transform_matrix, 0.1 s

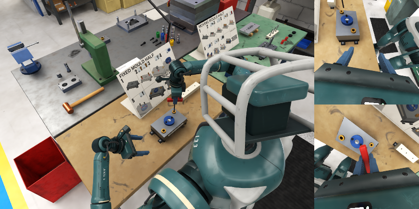R 415 -166 193, 1 0 -100, 74 -68 0, 15. L 357 105 140, -25 -73 -64, -94 33 0, 73. Base. Camera -10 322 948, 48 -41 -77, -68 -73 -3
right matrix: 0.677 0.736 0.008 0.415 0.736 -0.677 0.002 -0.166 0.007 0.005 -1.000 0.193; gripper: 0.015
left matrix: -0.207 -0.945 -0.253 0.357 -0.601 0.327 -0.729 0.105 0.772 0.001 -0.636 0.140; gripper: 0.073
base: 0.000 0.000 0.000

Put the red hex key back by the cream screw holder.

right matrix: 0.578 0.816 0.003 0.429 0.816 -0.577 -0.005 -0.217 -0.003 0.005 -1.000 0.190; gripper: 0.008
left matrix: -0.207 -0.945 -0.253 0.357 -0.602 0.327 -0.728 0.105 0.771 0.001 -0.637 0.140
